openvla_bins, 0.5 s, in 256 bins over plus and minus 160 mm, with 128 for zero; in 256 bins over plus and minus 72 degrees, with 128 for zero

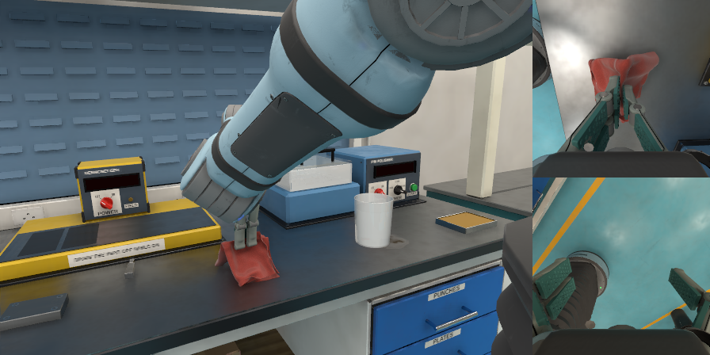R 839 38 429, 4 98 21, 93 4 -37, 120. L -45 121 684, -1 96 28, -47 -25 85, 3. Camera 339, -4 -98 -21

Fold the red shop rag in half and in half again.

128 128 128 128 128 128 255 128 107 118 154 124 141 3
